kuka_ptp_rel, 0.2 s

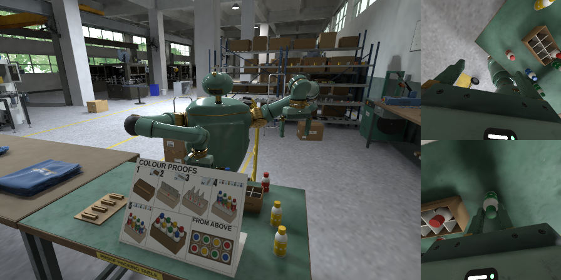R joints 114 41 -104 119 -112 97 -104, 429 -152 949, 0 1 -100, -49 -87 0, 30. L joints 150 51 -115 103 164 -121 89, 447 274 1147, 0 0 -100, 0 -100 0, 110. Torso joints 266. Base. Camera 1319 -252 1432, -94 16 -31, 17 99 -1

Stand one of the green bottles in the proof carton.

R: PTP_REL {A1 -0.04, A2 -0.05, A3 0.00, A4 -0.09, A5 0.01, A6 -0.01, A7 -0.03}
R: GRIP(27.5)
